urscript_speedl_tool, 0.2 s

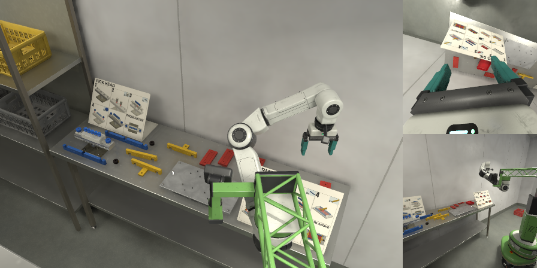R 431 960 1007, 0 100 0, -100 0 0, 94. Base. Camera 1475, -1 65 76, 100 1 0

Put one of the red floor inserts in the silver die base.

speedl(in_tool([0.000, 0.000, 0.000, 0.00, 0.00, 0.00]), a=5)
rq_move(0)
set_base([0.170, 0.065, 0.01])
